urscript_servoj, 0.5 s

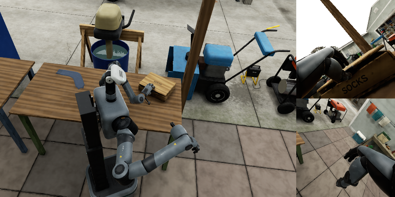R joints 118 139 -97 119 -83 80 -168, 380 -425 402, -8 2 -100, 98 -16 -9, 73, tips 16 2 124, 28 91 125, 6 91 125, -17 91 121. L joints 42 72 -99 107 -29 -95 140, 535 379 96, 62 47 -63, -50 -38 -78, 25, tips 17 -26 124, 25 -67 125, 6 -67 125, -14 -67 121. Torso joints 693. Base. Camera -165 -936 1524, 31 62 -72, 92 -38 7
servoj([2.0528, 2.4342, -1.6947, 2.0823, -1.4525, 1.3937, -2.9284]) # right
rq_move(62) # right
set_thumb([0.016, 0.002, 0.124]) # right
set_index([0.028, 0.091, 0.125]) # right
set_middle([0.006, 0.091, 0.125]) # right
set_ring([-0.017, 0.091, 0.121]) # right
servoj([0.7354, 1.2583, -1.7299, 1.8651, -0.5050, -1.6616, 2.4394]) # left
rq_move(190) # left
set_thumb([0.017, -0.026, 0.124]) # left
set_index([0.025, -0.067, 0.125]) # left
set_middle([0.006, -0.067, 0.125]) # left
set_ring([-0.014, -0.067, 0.121]) # left
set_torso([0.693])
set_base([0.000, 0.000, 0.0000])

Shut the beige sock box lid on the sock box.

rq_move(61) # right
set_index([0.027, 0.091, 0.125]) # right
set_ring([-0.016, 0.091, 0.121]) # right
servoj([0.7187, 1.2318, -1.7312, 1.8274, -0.5121, -1.6576, 2.4562]) # left
rq_move(194) # left
set_thumb([0.017, -0.027, 0.123]) # left
set_ring([-0.015, -0.068, 0.121]) # left
